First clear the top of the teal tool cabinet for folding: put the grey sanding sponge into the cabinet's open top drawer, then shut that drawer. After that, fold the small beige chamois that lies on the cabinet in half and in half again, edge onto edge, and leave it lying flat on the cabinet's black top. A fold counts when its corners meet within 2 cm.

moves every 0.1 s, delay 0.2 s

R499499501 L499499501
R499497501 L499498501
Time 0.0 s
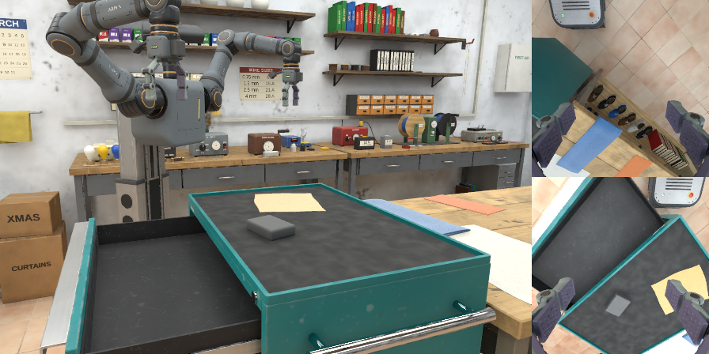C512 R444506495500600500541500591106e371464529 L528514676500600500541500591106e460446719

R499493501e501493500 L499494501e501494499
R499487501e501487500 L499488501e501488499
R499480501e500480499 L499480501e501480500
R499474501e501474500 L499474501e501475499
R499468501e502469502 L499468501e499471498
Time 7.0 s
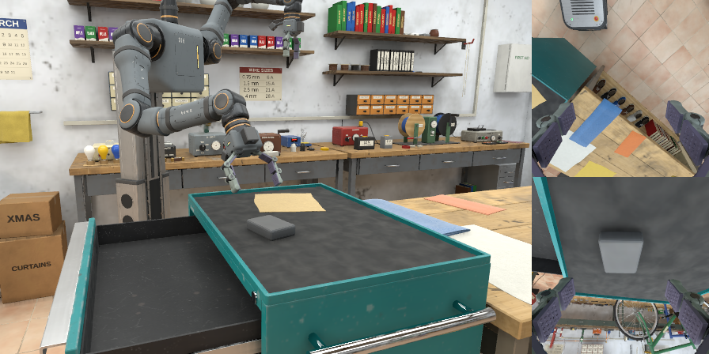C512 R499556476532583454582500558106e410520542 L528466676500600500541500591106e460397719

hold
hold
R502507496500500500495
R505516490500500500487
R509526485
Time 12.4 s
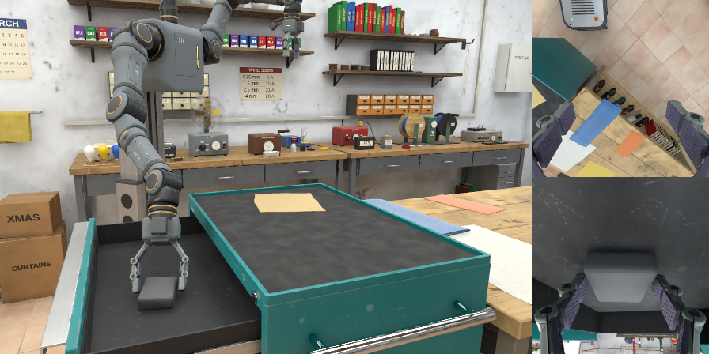C512 R448601443506582444599500511085e405515534 L528466676500600500541500591106e460397719

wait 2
R499486500
R499472500500500500496
R498452500
R496440501501500500487
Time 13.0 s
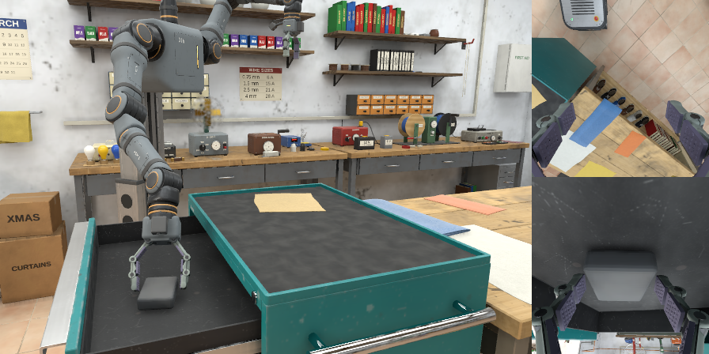C512 R448600443506582444599500511085e404515534 L528466676500600500541500591106e460397719

R486434500502503499500
R474438498504506499471
R456454495507511499500
R441471493509515499464
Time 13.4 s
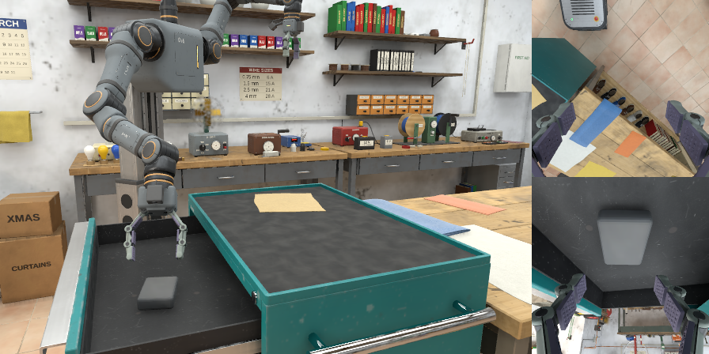C512 R446581442506583444600500509081e390513532 L528466676500600500541500591106e460397719

R430485492511518499500
R425492491511519498474
R424494491511520498500
R424495491511520498474
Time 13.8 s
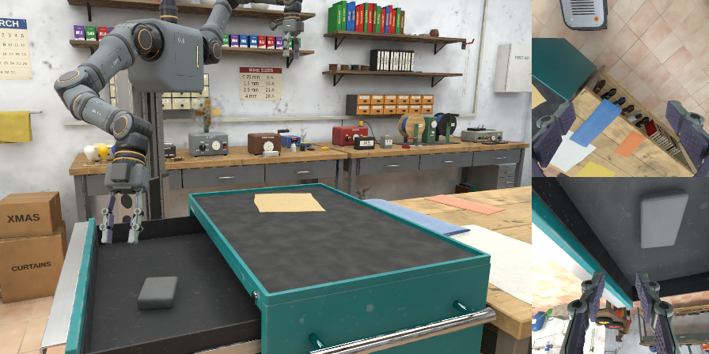C512 R427572440498588452600498493039e376500524 L528466676500600500541500591106e460397719

R426496492511520499500
R430502492511519499490
R446519495508515499500
R466539498506511499500
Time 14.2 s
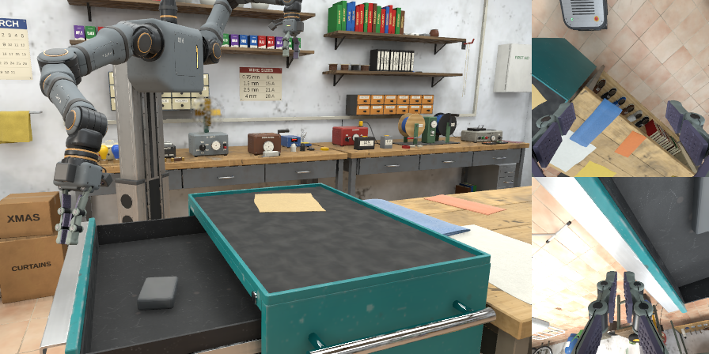C512 R403571436491593465596498471007e368486520 L528466676500600500541500591106e460397719

R487550503
R501549505
R506533506
R505517504
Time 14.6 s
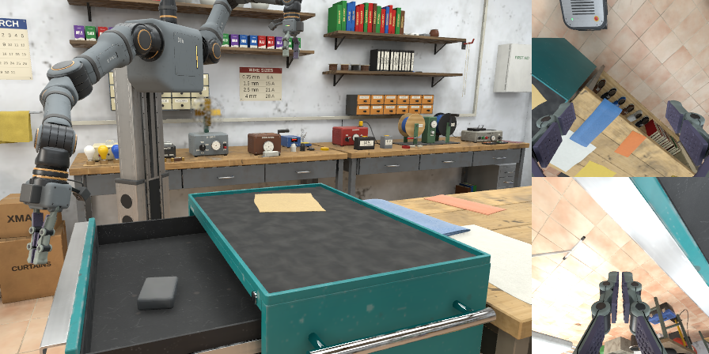C512 R391583435489596473591499459003e374494521 L528466676500600500541500591106e460397719

hold
hold
hold
R500499502500500500500
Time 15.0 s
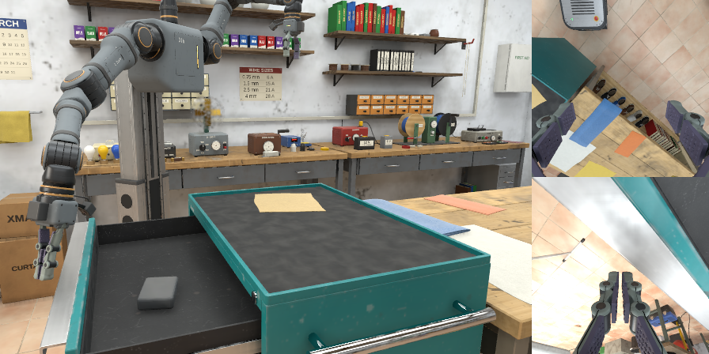C512 R393590436488596473591500459003e381500523 L528466676500600500541500591106e460397719

R505499503
R512498506
R521498509
R526498512
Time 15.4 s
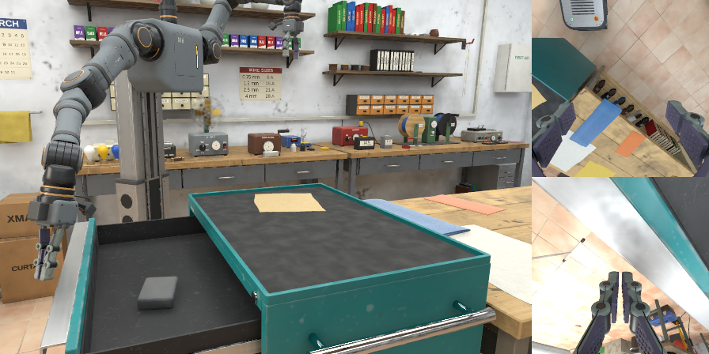C512 R393590436488596473591500459003e381500523 L528466676500600500541500591106e460397719

R534498515
R545499520
R554499523
R559499525
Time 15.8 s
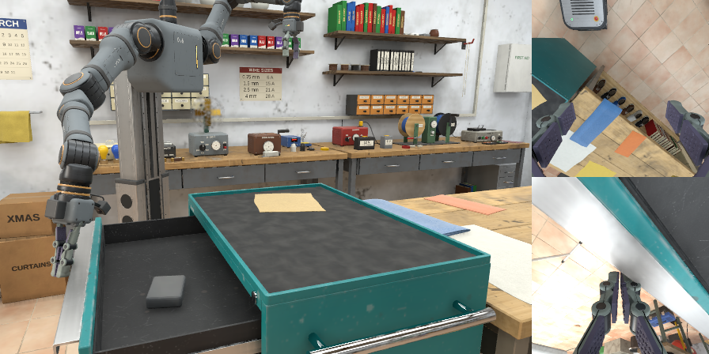C512 R401589439488595473591500459003e380502524 L528466675500600500541500591106e460397719

R562499525
R561499525
R561499525
R561499525
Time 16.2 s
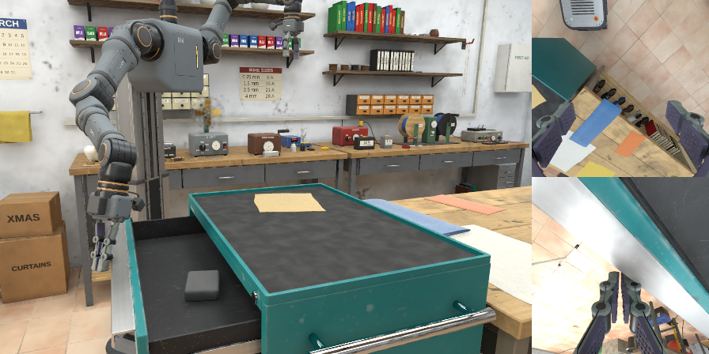C512 R420589446488595473591500459003e385506526 L528466676500600500541500591106e460398719

R561499525
R561499525
R557499523
R550499521
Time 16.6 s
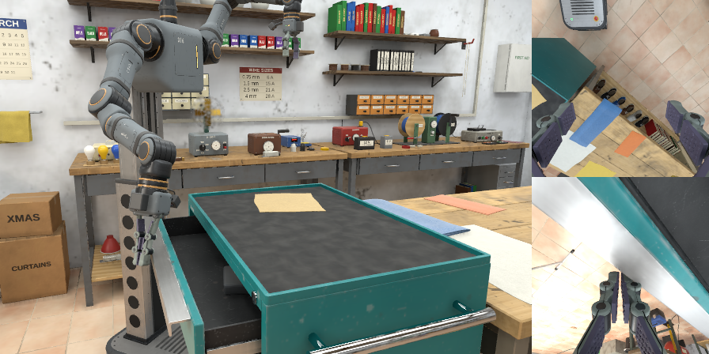C512 R439589454488595473591500459003e395511530 L528466676500600500541500591106e460397719

R540499517
R530499513
R523499510
R518499508
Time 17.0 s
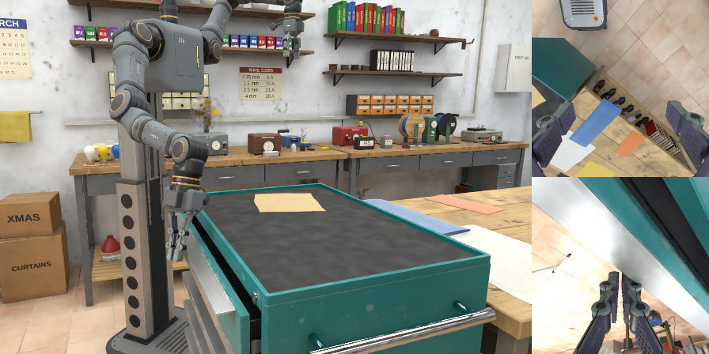C512 R455589460488595473591500459003e408514533 L529466676500600500541500591106e460397719

R514499507
R508498504
hold
hold
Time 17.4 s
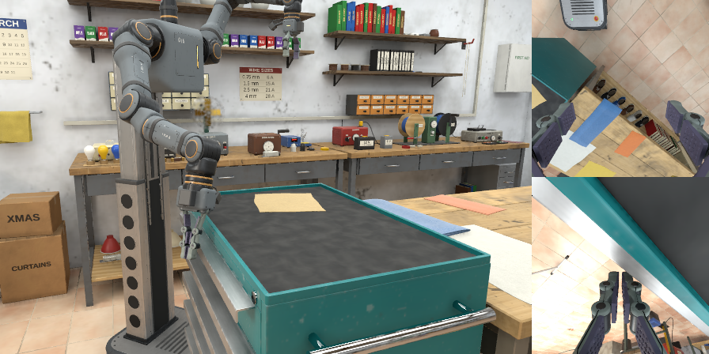C512 R461589462488596473591500459003e413513535 L528466676500600500541500591106e460397719

hold
R493491499500499500504
R488481497501499500508
R487463497502496500500
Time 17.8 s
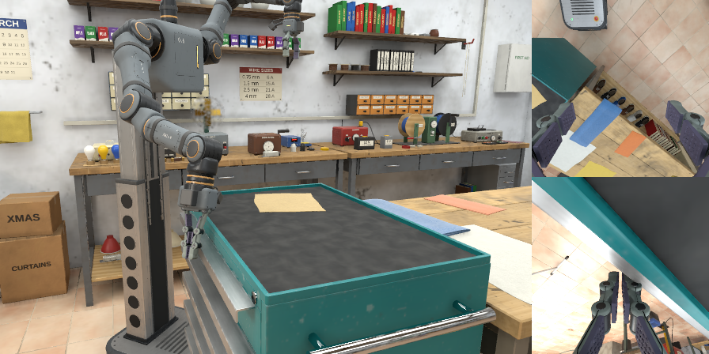C512 R461589462488596473591500459003e414513535 L528466676500600500541500591106e460397719

R492449499504494499509
R499438504505491499500
R506437510506490499509
R518449523507489499500
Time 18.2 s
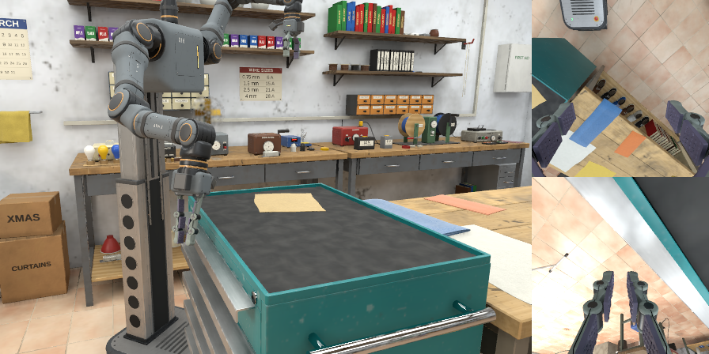C512 R458578461490596475593500464019e407513532 L528466676500600500541500591106e460397719

R530465536507489500506
R539482547507490500500
R544493552506491500505
R545498554505492499500
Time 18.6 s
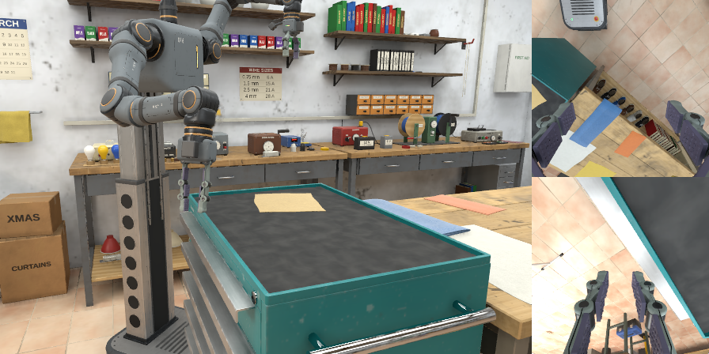C512 R464562469494598480597501475030e403511530 L528466676500600500541500591106e460397719

R545501553505492499505
R544501553505492499500
R544501553505492499505
R544501553505492499500
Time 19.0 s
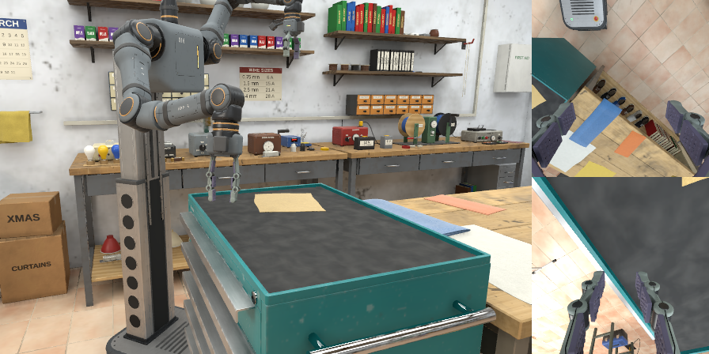C512 R479562486496599485599502485040e412516537 L528466676500600500541500591106e460397719

R544500553505492499505
R544501553505491499500
R544501553505491499505
R544501552505491499500
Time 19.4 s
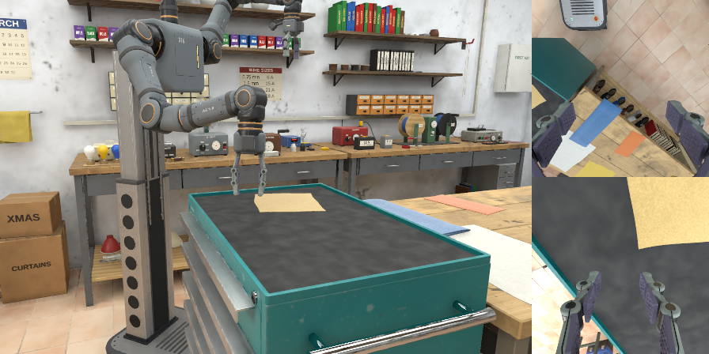C512 R494562503497600491600502494050e424518547 L528466676500600500541500591106e460397719

R544500552505492499505
R543501551505492498500
R540503548505493498500
R529510535504495499500
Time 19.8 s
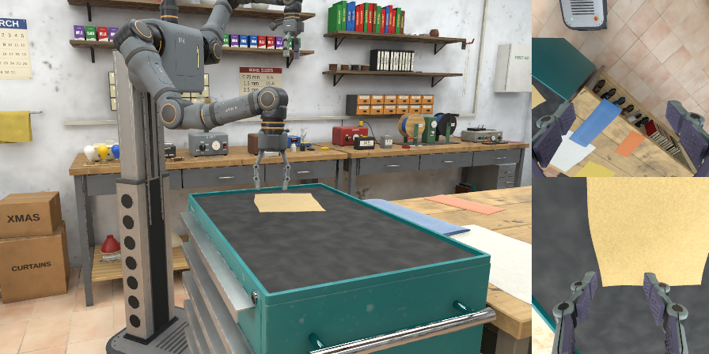C512 R509563520499600496600502504059e436517557 L528466676500600500541500591106e460397719

R517516521502497499500
R505516509
R500510502
hold
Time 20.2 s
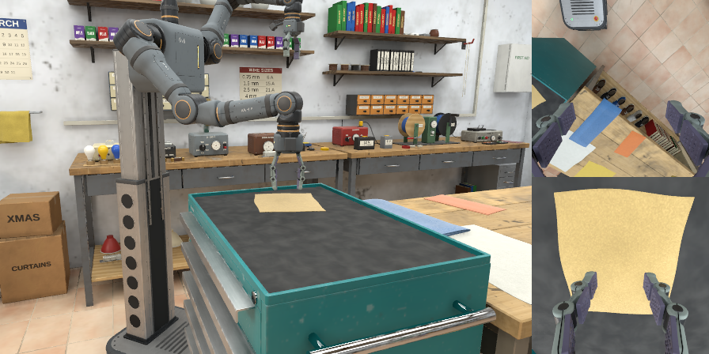C512 R519567532499600500600501510059e444514564 L529466677500600500541500591106e460397719

hold
hold
hold
R498502500
R498507499
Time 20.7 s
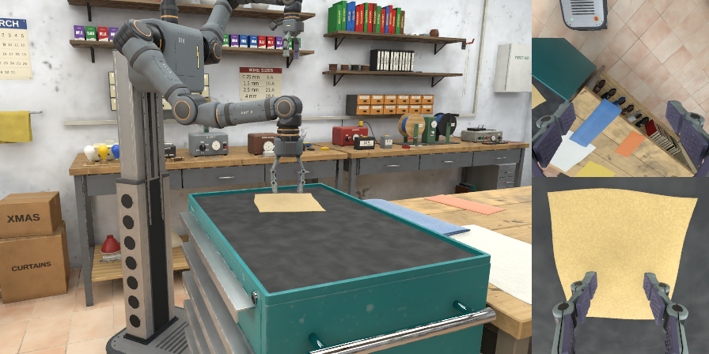C512 R519568532500600500599500510059e444514564 L528466676500600500541500591106e460398719

R497512499500499500500
R498513498
R498512499
R498509499
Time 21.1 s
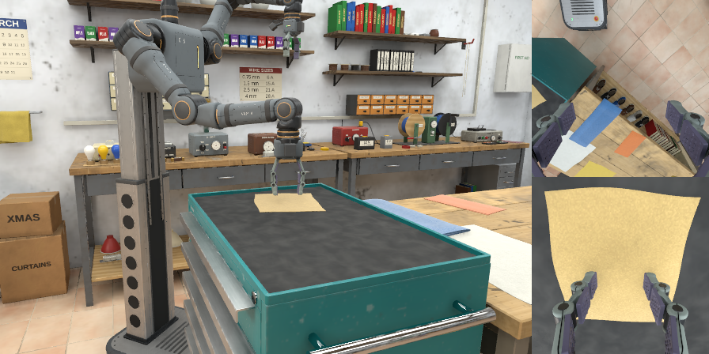C512 R519570532500600500599500510059e443514564 L529466676500600500541500591106e460398719

R498507500
R498504500
R498503500
R499503500
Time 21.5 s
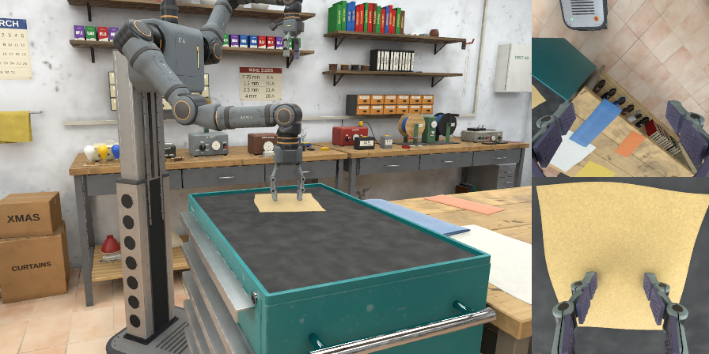C512 R519574532500600500599500511059e443514564 L528466676500600500541500591106e460398719

R499503500
R499503500
R499503500500500500490
R499502500
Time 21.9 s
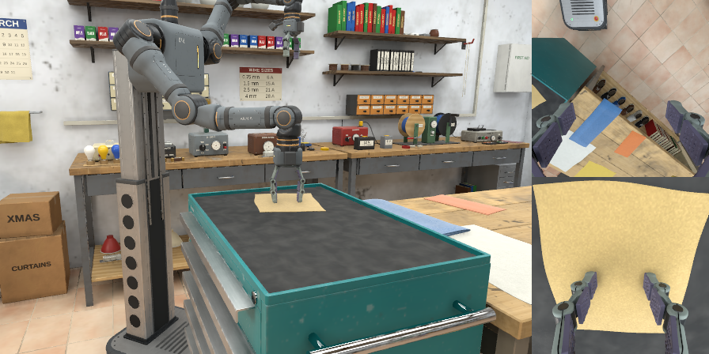C512 R519575532500600500599500511059e444514564 L528466676500600500541500591106e460398719

R499502500501500500490
R498502500501500500490
R498503499500500500490
R498503500500500500490
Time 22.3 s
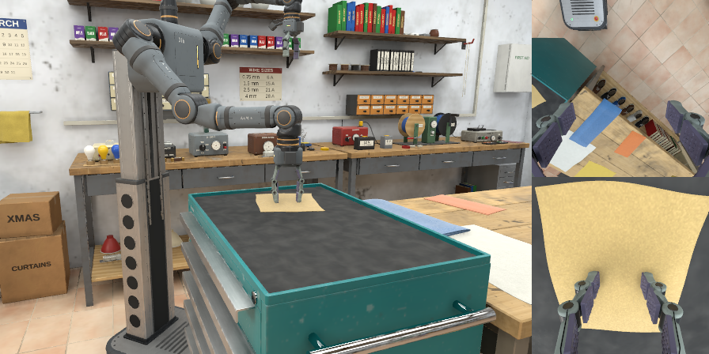C512 R519575532500600500599500511050e444513564 L528466677500600500541500591106e460397719

R498503500500500500490
R498503500500500500490
R498503500500500500490
R498503500500500500490
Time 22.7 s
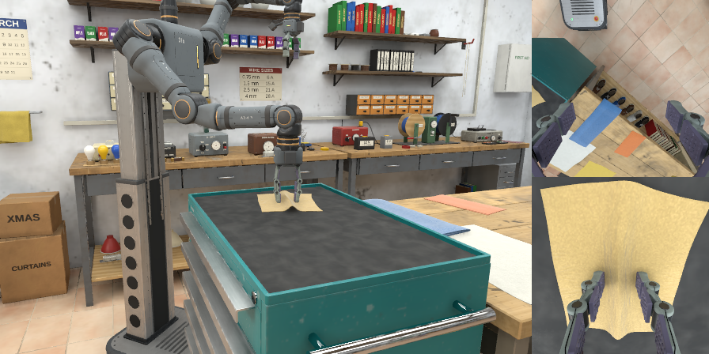C512 R519575532500600500599500511040e444513564 L528466677500600500541500591106e460397719

R498502500501500500490
R498502500501500500490
R498502500500500500490
R498502500500500500492
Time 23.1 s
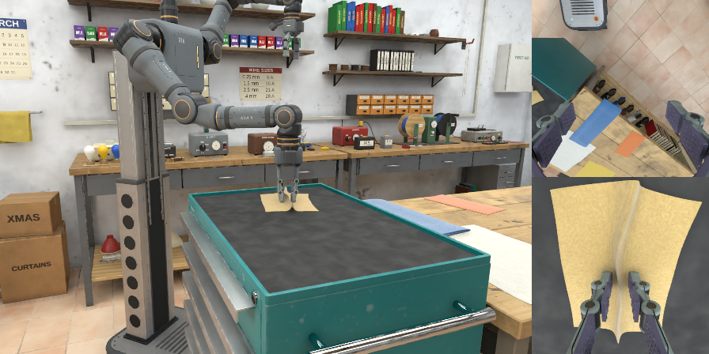C512 R519575532500600500599500511020e444513564 L528466677500600500541500591106e460397719

R498502500500500500495
R498501500
hold
hold
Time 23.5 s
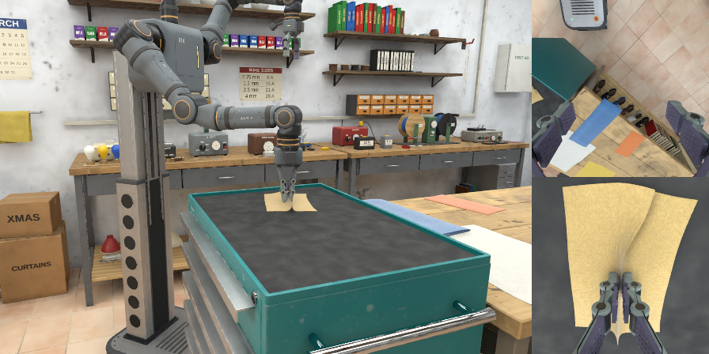C512 R519575532500600500599500511002e444514564 L528466676500600500541500591106e460397719

R498500500500496500500
R498500500500492500500
R498500500500486500500
R498499499500481500500
R498499499500478500500
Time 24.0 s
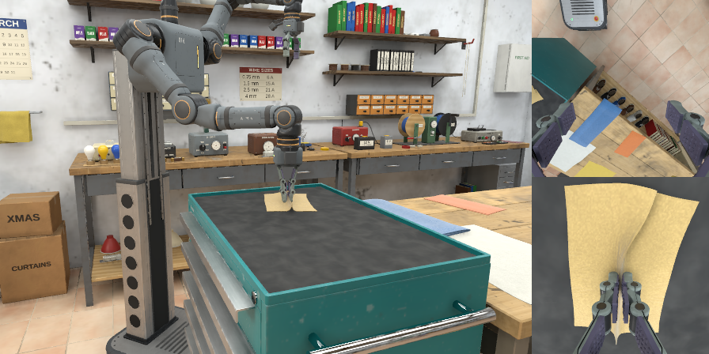C512 R519575532500600500599500514002e444514564 L528466676500600500541500591106e460397719

R498498499500476500500
R498497499500477500500
R498495499500478500500
R497488499500483500500
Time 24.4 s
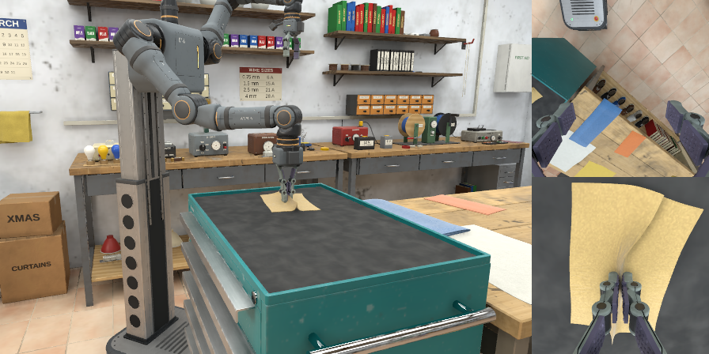C512 R519575531500600500593500536002e444514564 L528466676500600500541500591106e460398719

R496481498500489500500
R493473497
R491469495500498499500
R488469493502499497500
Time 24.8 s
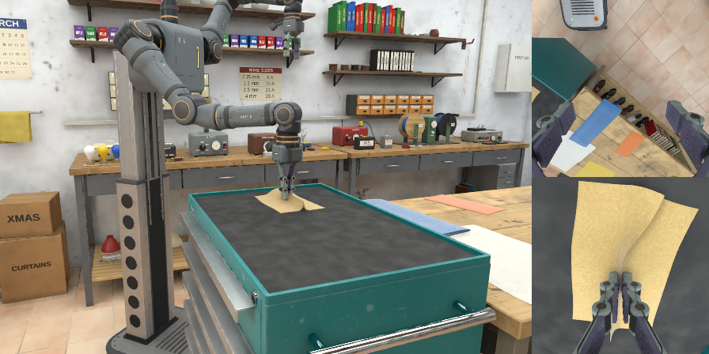C512 R518572531500600500583500555002e443514564 L529466676500600500541500591106e460398719

R486471491504500495500
R484478490506500492500
R484485489507500490500
R481493488510500487500
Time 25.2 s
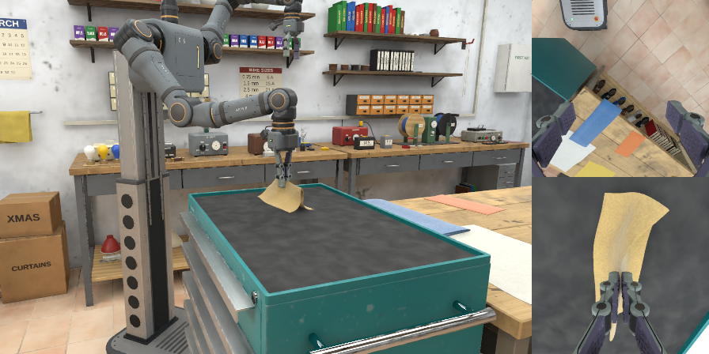C512 R515562529503600501582497557002e440516562 L528466676500600500541500591106e460398719

R479498487511500484500
R476503485513500482500
R475507484513500482500
R474511483512500483500
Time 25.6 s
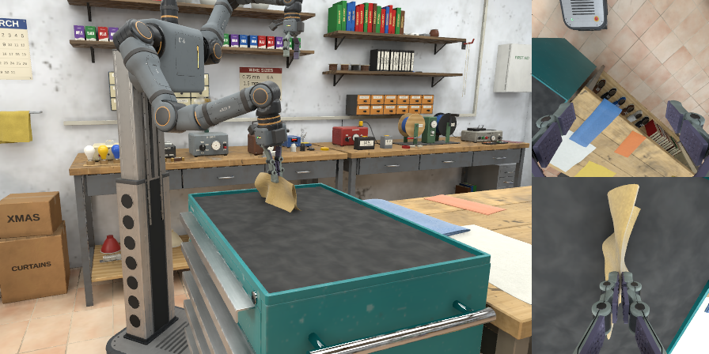C512 R510559525516598511581481556002e429520555 L529466676500600500541500591106e460398719

R474513484512500483500
R475515485511500483500
R476517485511500484500
R477519485510500485500
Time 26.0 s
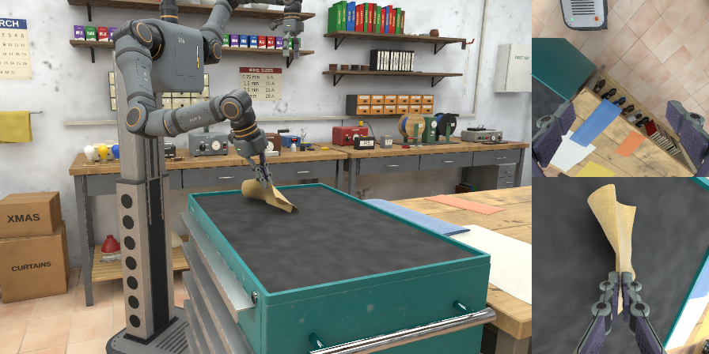C512 R502562520535591524575458551002e411522545 L528466676500600500541500591106e460398719

R478519486509500486500
R480518487508500488500
R483516489506501491500
R488511493504501494500
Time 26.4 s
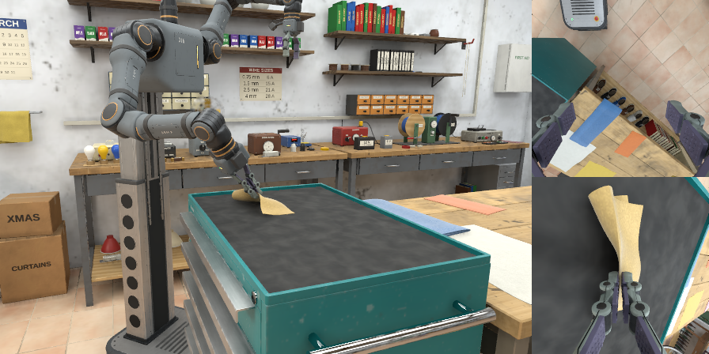C512 R494568515550580534566440545002e397520539 L528466676500600500541500591106e460398719

R493505497502500497515
R498501500500500499500
hold
hold
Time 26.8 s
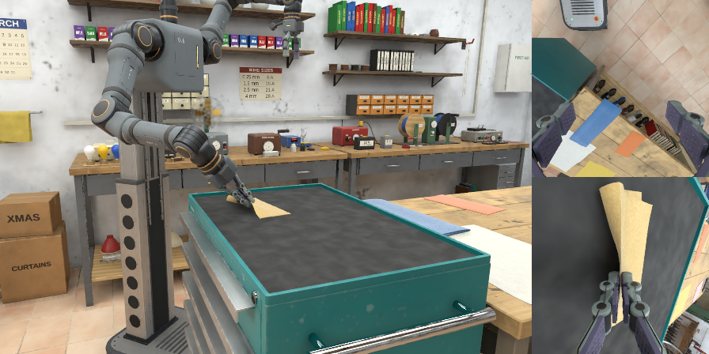C512 R490573512557573538560432541002e393518538 L528466676500600500541500591106e460397719

hold
hold
hold
hold
